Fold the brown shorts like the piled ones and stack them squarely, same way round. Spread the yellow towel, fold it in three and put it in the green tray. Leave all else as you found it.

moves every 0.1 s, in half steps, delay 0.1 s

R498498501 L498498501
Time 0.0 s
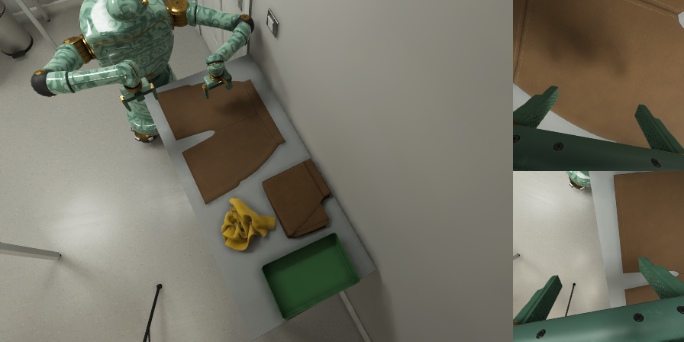C571 R396811431501600500586499550110e325761419 L473842467499600500414500450110e504801532

R489490497498508501500 L497480490497500499500
R474476491497520499500 L496450472494502497500
R465466487496526500500 L494430462493502495500
R462464485496528500500 L493424460490502494500
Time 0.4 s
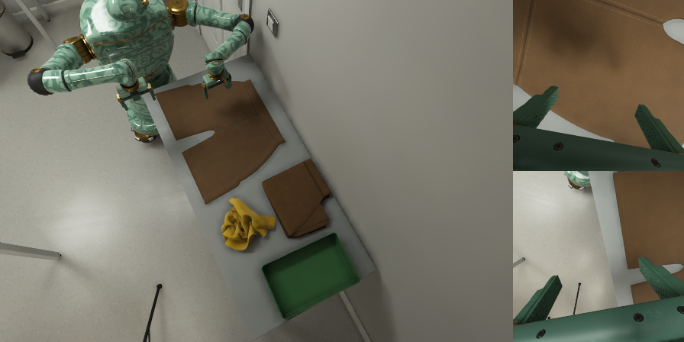C571 R392807429500600498592500539110e320759420 L472833462501600497413500451110e503795527

R464464486496528500500 L495426459490500494500
R463464487496528500500 L493426460491500496500
R463462487496528500500 L493426460491502496500
R463462487496528500500 L493424460490502494500
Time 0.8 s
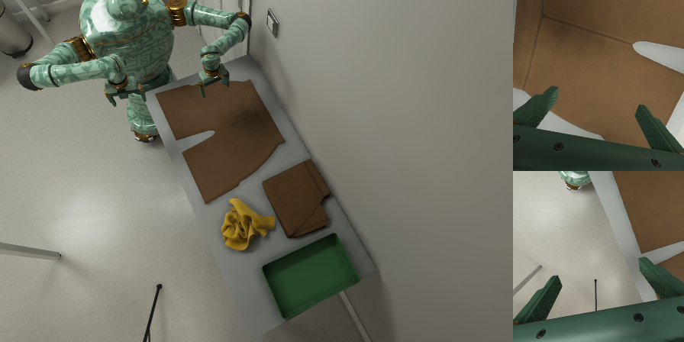C571 R384799426500600495598501519110e313756423 L471817453505599490413499451110e500786520

R464464486496528500500 L495424459490502494500e477460467
R464464486496526500500 L494426462490502494500e477468467
R463464487496526500500e475496509 L494428462490502494500
R463464487496528500500e476500507 L495426459490500494500
